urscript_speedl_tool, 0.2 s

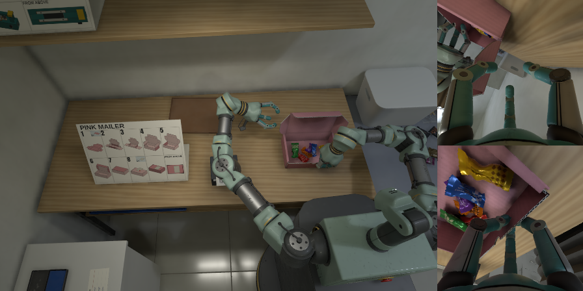R 406 1148 560, -11 99 3, 10 5 -99, 0, tips 0 -8 145, 4 5 145, -5 4 145. L 200 1057 751, 86 50 3, -44 73 52, 52, tips 0 34 146, 29 -17 146, -29 -18 146. Base. Camera 1192, -3 86 50, 100 4 0

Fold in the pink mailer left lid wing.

speedl(in_tool([0.000, 0.000, 0.000, 0.00, 0.00, 0.00]), a=5) # right
rq_move(185) # right
set_thumb([0.000, 0.000, 0.000]) # right
set_index([0.000, 0.000, 0.000]) # right
set_middle([0.000, 0.000, 0.000]) # right
speedl(in_tool([-0.004, -0.002, 0.019, 0.00, 0.00, 0.00]), a=5) # left
rq_move(163) # left
set_thumb([0.000, 0.000, 0.000]) # left
set_index([0.000, 0.000, 0.000]) # left
set_middle([0.000, 0.000, 0.000]) # left
set_base([0.000, 0.000, 0.00])
